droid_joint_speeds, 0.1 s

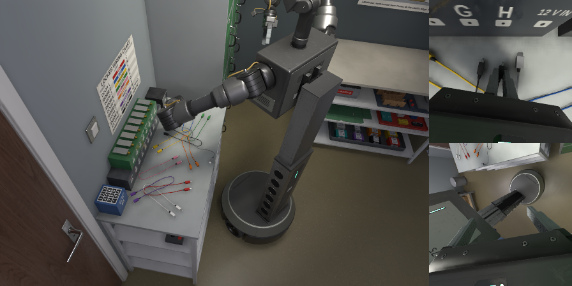R joints -38 141 51 134 -26 43 156, 317 -140 480, -34 44 -83, 59 -59 -55, 110. L joints 49 50 -87 94 -42 -47 138, 506 385 23, 39 16 -90, 39 -92 0, 11. Torso joints 929. Base. Camera -506 1050 1348, 44 -46 -77, -68 -73 5

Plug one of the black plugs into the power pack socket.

[-0.01, 0.00, -0.01, -0.02, -0.01, 0.01, -0.02, 0.00, 0.24, -0.16, 0.29, 0.12, -0.89, -0.07, 0.64, 1.00, 0.000, 0.000, 0.000, 0.00]
